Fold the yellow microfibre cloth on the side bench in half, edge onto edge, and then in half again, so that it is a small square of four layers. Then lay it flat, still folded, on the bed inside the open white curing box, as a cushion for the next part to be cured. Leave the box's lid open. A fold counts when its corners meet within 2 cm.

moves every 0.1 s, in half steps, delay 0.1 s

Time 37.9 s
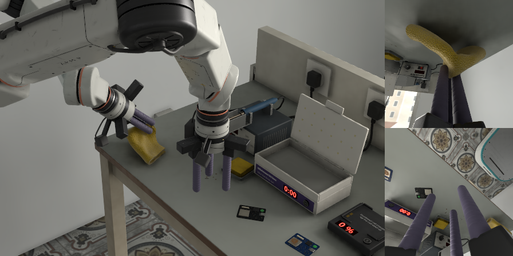C532 R511705522500600500417500444054e487576452 L475710590554570546421525555009e392645644

hold
hold
L498498499
hold
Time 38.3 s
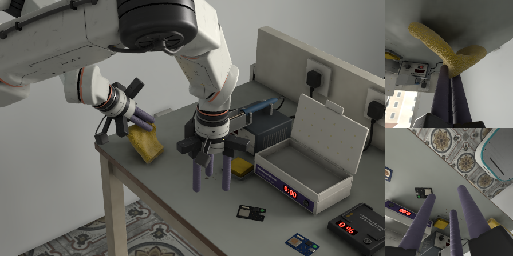C532 R511705522500600500417500444054e487576452 L475710591554570546420525555009e392645644

hold
hold
hold
L492486508509498504500
L488472515518498511500
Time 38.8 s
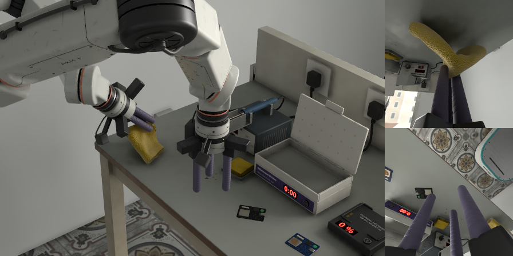C532 R511705522500600500417500444054e487576452 L475710591553570547420524555009e393645644

L481466524523498514500
L474466537527498517500
L461480554530498520500e500482506
L451494570532498521500e488488515
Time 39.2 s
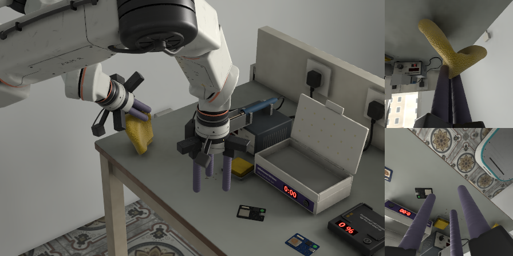C532 R511705522500600500417500444054e487576452 L470703598546566560418504558009e395639644

L445502577530498520500e483486518
L444504581530498520500e478488521
L444512579527498517500e474492522
L448524571523498514500e472500522
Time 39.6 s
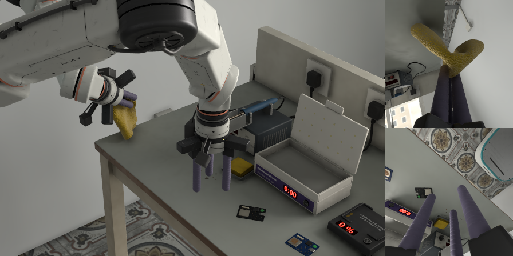C532 R511705522500600500417500444054e487576452 L459704614536557574420479556009e389637649

L461538554516498510500e478514513
L478548527509500506500e489524501
L502544492e513528483
L522534462e534530465
